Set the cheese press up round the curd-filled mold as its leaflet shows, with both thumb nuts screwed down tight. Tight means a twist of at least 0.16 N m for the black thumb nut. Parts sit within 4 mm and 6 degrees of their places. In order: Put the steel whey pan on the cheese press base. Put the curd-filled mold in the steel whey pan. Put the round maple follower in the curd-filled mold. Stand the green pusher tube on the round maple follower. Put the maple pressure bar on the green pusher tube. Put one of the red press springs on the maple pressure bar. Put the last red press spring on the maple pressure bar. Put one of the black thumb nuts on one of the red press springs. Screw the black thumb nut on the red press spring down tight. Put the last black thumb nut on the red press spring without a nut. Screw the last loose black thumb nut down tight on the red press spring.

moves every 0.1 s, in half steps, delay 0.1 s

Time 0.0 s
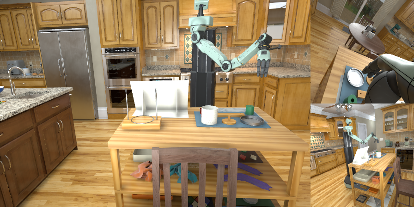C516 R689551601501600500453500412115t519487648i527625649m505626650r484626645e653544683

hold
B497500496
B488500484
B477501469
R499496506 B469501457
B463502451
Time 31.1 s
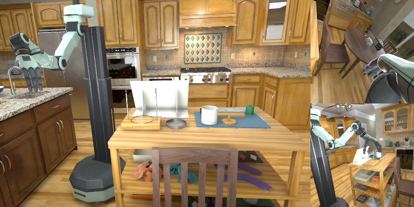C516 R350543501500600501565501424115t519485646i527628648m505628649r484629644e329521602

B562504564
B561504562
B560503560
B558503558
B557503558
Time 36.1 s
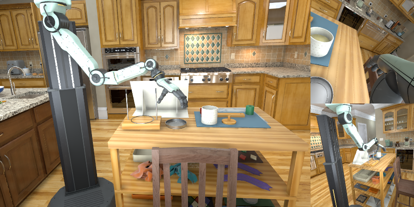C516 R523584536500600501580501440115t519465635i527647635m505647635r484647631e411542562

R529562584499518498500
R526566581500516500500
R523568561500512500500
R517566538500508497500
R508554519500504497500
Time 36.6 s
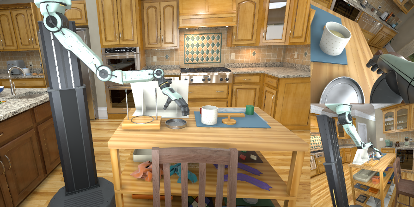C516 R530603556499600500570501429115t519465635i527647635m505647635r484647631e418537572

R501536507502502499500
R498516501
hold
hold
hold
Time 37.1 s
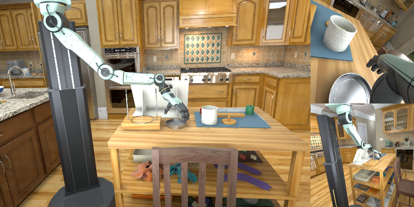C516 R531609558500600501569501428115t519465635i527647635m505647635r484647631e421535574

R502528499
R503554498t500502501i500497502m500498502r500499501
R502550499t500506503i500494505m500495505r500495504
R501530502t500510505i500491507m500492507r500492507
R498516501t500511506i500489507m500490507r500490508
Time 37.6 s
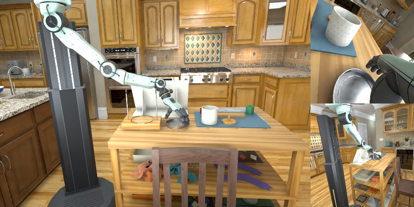C516 R531618557500600501569501428115t519468637i527643638m505644639r484644633e425531574

R498504501i500489507m500489507r500489508
R498502501i500495504m500494504r500492505
Rt500496499i500501499m500494503r500494503
Rt500498498i500495502m500498500r500494503
Rt501512503i500487504m500494500r500496502
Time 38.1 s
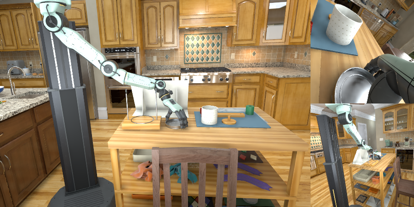C516 R531620558500600501569500428115t519475641i527634644m505632647r484631643e426530574

Rt501527507i500480506m500490501
Rt501531508i499479505m500489502
R499496498t501530506i499475506m500485503r500499501
R501478494500502500500t500532506r500496501
R498452488499506498500i499474507m500484503
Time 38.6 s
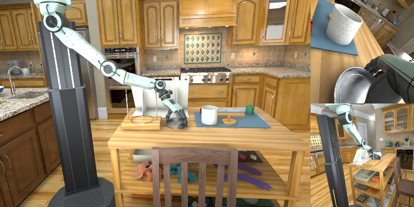C516 R531619558500600501569501428115t521480643i527632645m505631647r484627645e426531574

R497426474499510498500t498530505
R489416457498516501500t497529505r500494501
R481416447501520502500t497526504i500476506m501485502
R470426440501522502500t497523504i500478506
R455442436498522501500t496521504i500479506m501486503r501496501
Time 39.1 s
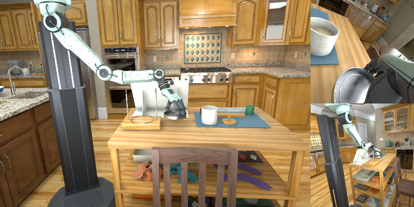C516 R528599548501600501559500419115t521480644i527632646m505631647r483624645e420536571

R439458439498522501500t496519503i499480505m501487502
R424474446500520503500t496518503
R416484455500520503500t496516503i499482506m500488502
R405490476500522503500i499480506r500496501
R399492498498522501500t495515503
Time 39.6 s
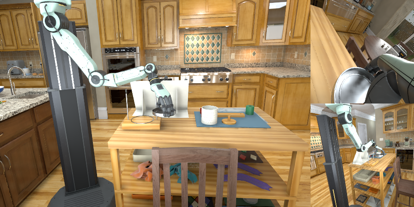C516 R509590533501600501541500409115t520479644i527633646m505631648r484625645e408545567

R400494518498522501500t495514502i500482505m501488502
R405500535500522503500t495512502i500483505m501489502
R416508552500524503500t496511502i500484505r501497501
R430520566501524502500i499482505
R450536575501524502500t497512502
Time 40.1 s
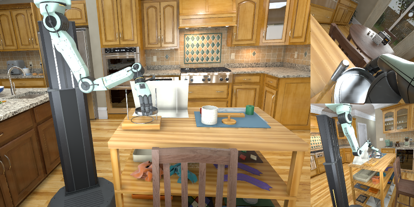C516 R484591541502600500521500402115t519479643i528632646m506631648r484625645e389555571

R467548575501522504500
R480550565501518504500
R490546551501514502500t498514503i499482505
R496536531t498515503i499481505m500488502
R498524514501502502500
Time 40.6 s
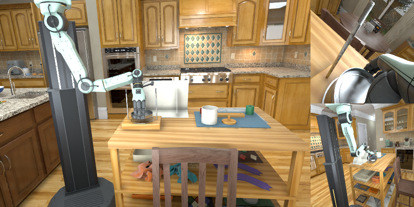C516 R476603558501600500504500400115t519479643i528632646m506631648r484625646e384557577

R501516504
R503514500r500496501
R502508499
hold
hold
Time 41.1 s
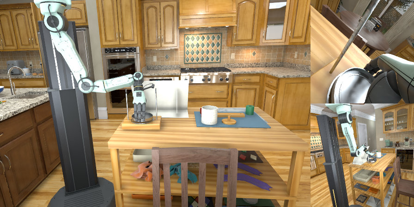C516 R477607558500600500504500400115t519479643i528632646m505631648r484625646e385556577

R498496501t498514502
R497496502
R497500502
R498506501t498515503i498480506
R500508500t498517504i498479506m501487502
R499508498i499478506
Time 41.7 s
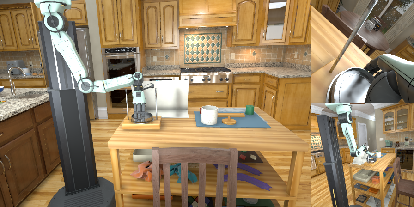C516 R476607559500600501504500400115t520479643i527632646m505631648r484625646e384557577

R499508498
R500508500t500514503i499485504m501491501r500497501
R500506500t499504501i499495502m500497501r500499500
R500506500t499500500i500501500m500501500r500501500
R502504499t499499499
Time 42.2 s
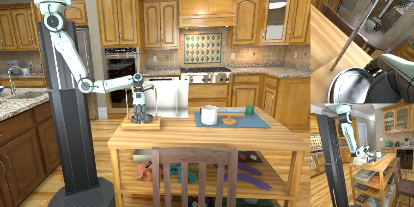C516 R476609559500600500504500400115t521478643i527632646m505631648r484624646e384557577

Rt499499499i500499500m500500499r500501500
Ri500499500m500501499r500501499
Rt499498498i500502498m500503498r500503498
Rt505494495i500509493m500509493r500509495
Rt505490493i500511491m500511491r500511493
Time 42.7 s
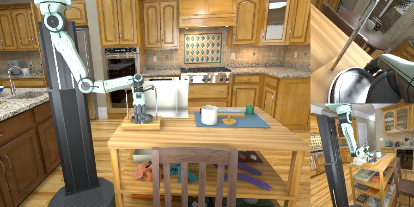C516 R476610559500600500504500400115t520475641i527635644m505634646r484627644e384557577

Rt497493495i500507493r500514491
Rt495499499i500502498m500503497
R502486499t498502501r500506496
R502470496500502500500
R503460478500504500500
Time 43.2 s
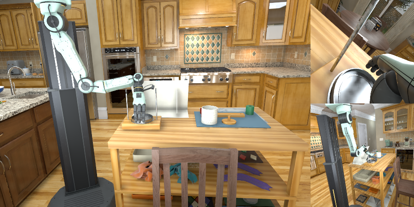C516 R477608558500600500503500400115t519469637i527643637m505643638r483643634e385556577

R501456453500506500500
R503452433500510500500
R503448421500512500500
R504448415500514500500
R504448412498514501500
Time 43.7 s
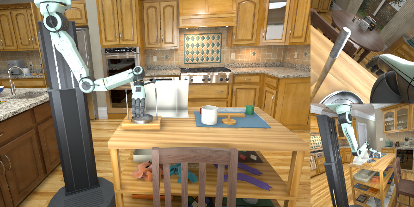C516 R478595542501600501495501400115t520469637i527643637m505643638r483643634e388555574

R504446412498512501500
R503444411498512501500
R502448409497514500500
R502450409497514500500
R505450409500514500500
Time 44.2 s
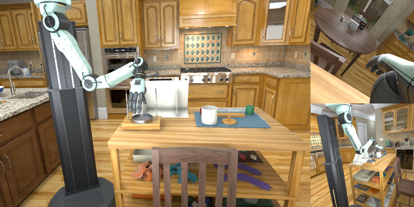C516 R479580517501600500482501402115t520469637i527643637m505643638r483643634e397551565

R509448411500512500500
R508448410498512501500
R505450407497514500500
R504454405499512498500
R507456405500512500500
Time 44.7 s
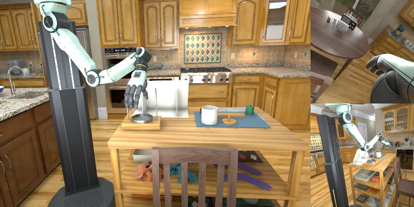C516 R481566492501600501470501405115t520469637i527643637m505643638r483643634e409542552

R508454407498512501500
R509452409497512500500
R508450410497510500500
R506448408499510498500
R503448413499510498500
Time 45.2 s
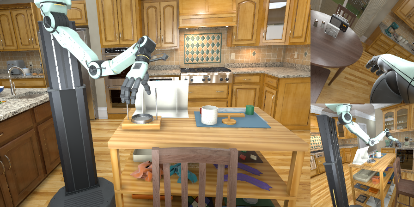C516 R483553466500600501460501408115t520469637i527643637m505643638r483643634e419528537

R501448420499510498500
R501460440497508500500
R503474459497506500500
R504488482
R501494494
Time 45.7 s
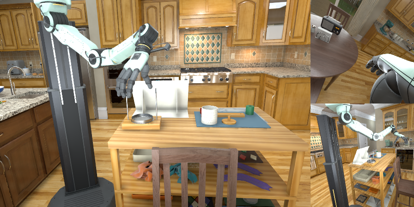C516 R484543449501600500453501412115t520469637i527643637m505643638r483643634e425512524

hold
hold
hold
B499500498
B496500495
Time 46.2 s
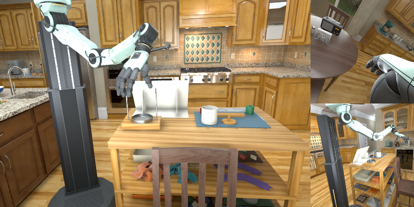C516 R484543448501600500453500412115t520469637i527643637m505643638r483643634e425512524

B492500491
B488500487
B485500482
B481500478
B478501475
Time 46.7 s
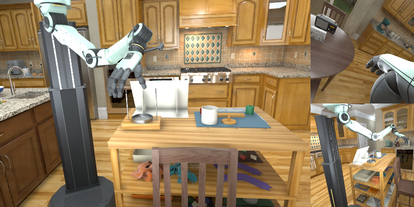C516 R475543448501600500449500414115t520469637i527643637m505643638r483643634e421512526

B474501471
R497498500 B471501468
B468501465
R498498501 B465501460
B462502457
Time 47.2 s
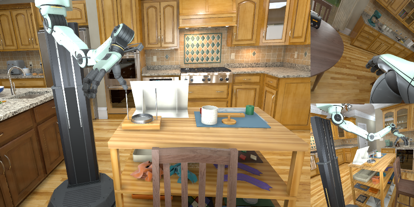C516 R451543447501600500439500421115t520469637i527643637m505643638r483643634e407512531

B459502454
B456502452
R500498503 B454502449
B452502446
R498500501 B449503443
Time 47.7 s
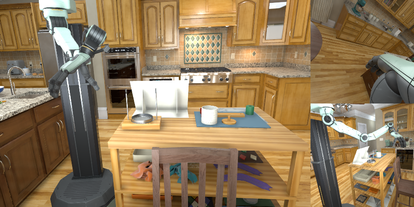C516 R415543452501600500425500434115t520469637i527643637m505643638r483643634e388512542

B447503440
B446503439
B444503438
B442504435
B440504433
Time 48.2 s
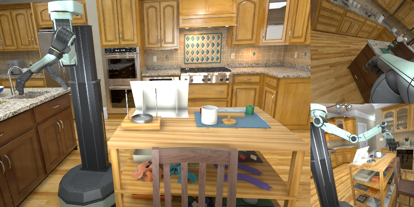C516 R371543468501600500412500453115t520469637i527643637m505643638r483643634e367512562

B439504433
B439504433
B438504431
B438504431
B438505430
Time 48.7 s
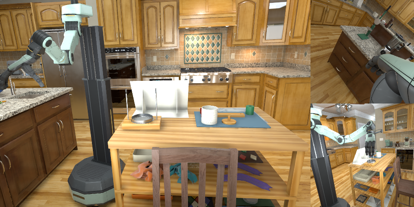C516 R329543498501600499402500478115t520469637i527643637m505643638r483643634e349512589

B437505430
B437505432
B438504432
B438504432
R502500499 B439504432
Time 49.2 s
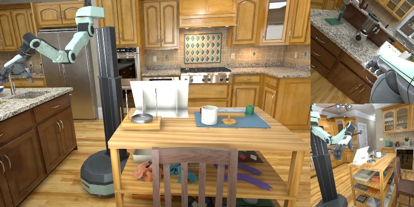C516 R295543539500600499400500505115t520469637i527643637m505643638r483643634e339512621

B440505432
B441504434
B442504438
B444504439
B446504440
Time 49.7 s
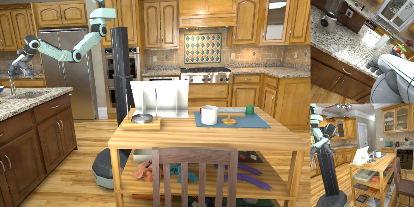C516 R274543586500600499405500531115t520469637i527643637m505643638r483643634e338512653

B448504443
B450503445
B452503449
R502500496 B454503451
B457503455
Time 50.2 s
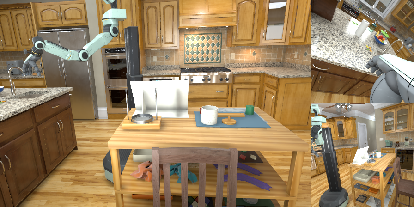C516 R266543629500600499414500551115t520469637i527643637m505643638r483643634e344512681

B460502459
B462502463
R499502498 B465502465
B469501468
B472501473
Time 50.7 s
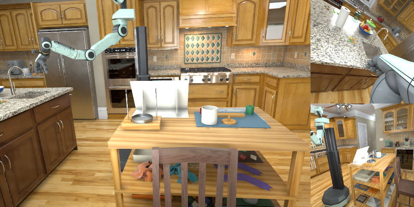C516 R266543661500600499424500565115t520469637i527643637m505643638r483643634e352512700

B475501476
R499502498 B478501480
B482501484
R500500497 B485500487
B489500490
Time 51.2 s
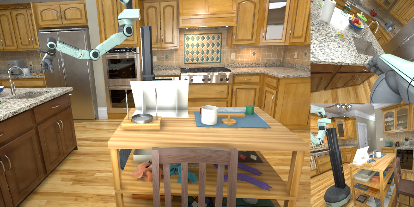C516 R270543679500600499430500572115t520469637i527643637m505643638r483643634e359512711

B492500492
B496500494
hold
hold
B500500500
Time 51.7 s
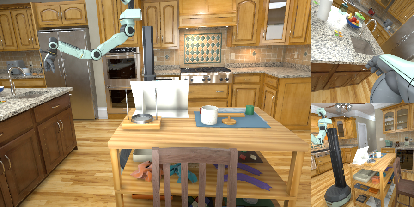C516 R272543682500600499432500573115t520469637i527643637m505643638r483643634e362512713

B497500504
B491500510
B485500519
B478499529
R508496497 B472499537
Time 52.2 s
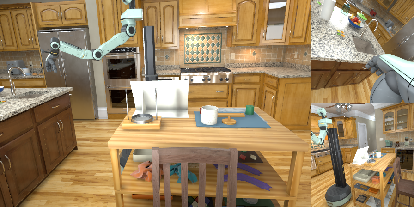C516 R278543677500600499429501571115t520469637i527643637m505643638r483643634e367512711

B466498543
R504498499 B461498550
B457497555
R503498500 B453497559
B449496562
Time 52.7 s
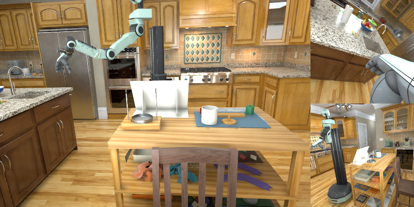C516 R318543650500600499418500557115t520469637i527643637m505643638r483643634e396512701

B446496565
B444496566
B443496566
B443496567
B444496566
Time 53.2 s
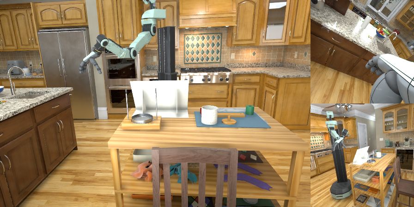C516 R382543627500600499406500535115t520469637i527643637m505643638r483643634e444511695

B445496563
B447496560
B450496557
B454497552
B458497546
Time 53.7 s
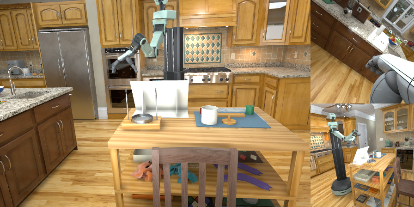C516 R447543619500600499401500512115t520469637i527643637m505643638r483643634e491511701

B463497541
B468498535
R494502499 B474498527
B480498521
B487499514
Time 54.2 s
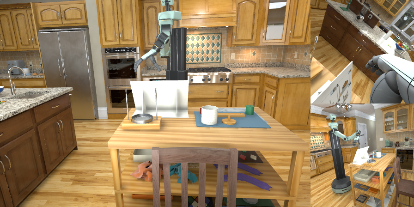C516 R486543623500600499400500497115t520469637i527643637m505643638r483643634e520512711

R494502499 B494499507
hold
hold
hold
R501498502
